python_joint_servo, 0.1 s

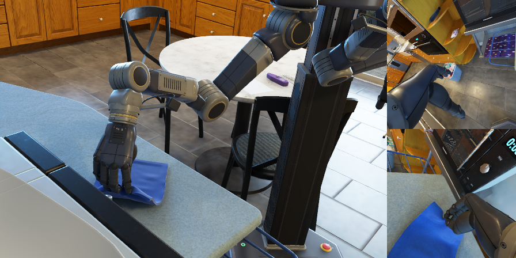R joints 67 53 -21 63 41 -82 -36, 469 -618 950, 0 0 -100, 99 -13 0, 0, tips 17 36 124, 26 47 125, 3 47 125, -13 47 121, -28 49 109. L joints -83 74 46 99 -74 -98 -3, 424 -58 1133, 0 0 -100, -100 0 0, 96, tips 15 12 123, 21 -106 124, 4 -106 125, -13 -107 122, -28 -104 102. Torso joints 603. Camera 1153 -529 1479, -87 6 -48, 3 100 8
right.servo_j([1.168, 0.922, -0.369, 1.092, 0.710, -1.440, -0.637])
right.gripper.move(0.000)
right.move_thumb(0.017, 0.036, 0.124)
right.move_index(0.026, 0.047, 0.125)
right.move_middle(0.003, 0.047, 0.125)
right.move_ring(-0.013, 0.047, 0.121)
right.move_little(-0.028, 0.049, 0.109)
left.servo_j([-1.445, 1.288, 0.796, 1.727, -1.288, -1.711, -0.046])
left.gripper.move(0.096)
left.move_thumb(0.015, 0.012, 0.123)
left.move_index(0.021, -0.106, 0.124)
left.move_middle(0.004, -0.106, 0.125)
left.move_ring(-0.013, -0.107, 0.122)
left.move_little(-0.028, -0.104, 0.102)
torso.move(0.603)

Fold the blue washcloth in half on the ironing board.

right.servo_j([1.237, 0.910, -0.379, 1.198, 0.746, -1.528, -0.618])
right.move_thumb(0.017, 0.058, 0.116)
right.move_index(0.020, 0.036, 0.119)
right.move_middle(0.005, 0.041, 0.122)
left.servo_j([-1.443, 1.292, 0.794, 1.725, -1.290, -1.714, -0.047])
torso.move(0.601)
